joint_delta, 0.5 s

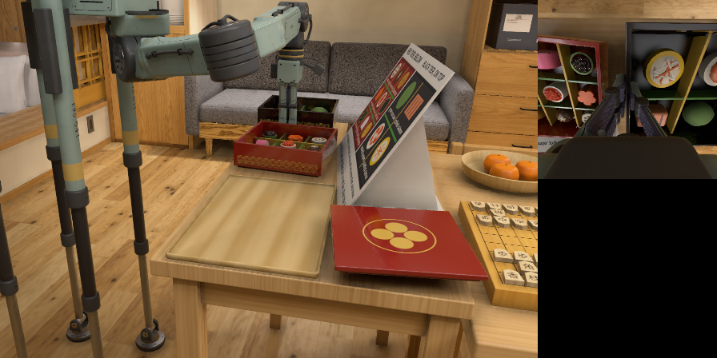R joints 44 97 -77 130 104 -96 -93, 555 131 825, 0 0 -100, -1 100 0, 6. Torso joints 556. Base. Camera 751 -1067 1133, -18 91 -37, 98 21 2

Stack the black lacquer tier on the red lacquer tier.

R507506538490528488492495 T510
